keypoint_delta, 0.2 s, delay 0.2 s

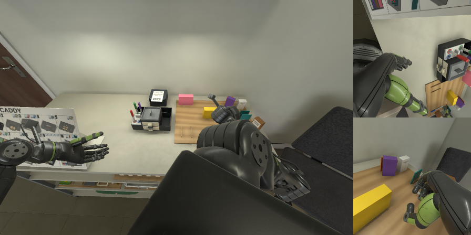R 285 530 504, 4 90 42, 91 -22 37, 13, tips 17 27 106, 18 67 108, 6 44 74, -10 40 66, -22 39 59. L -300 438 275, 83 20 52, 28 -96 -8, 96, tips 15 12 123, 21 -106 124, 4 -106 125, -13 -107 122, -28 -104 102. Base. Head -58 47. Camera 620, 0 73 68, 100 0 0

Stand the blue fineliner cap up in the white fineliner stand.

R584528436493503487490516466t500500500i499500499m500500500r500500499l500500499 L500500500t500500500i500500500m500500500 B500500500
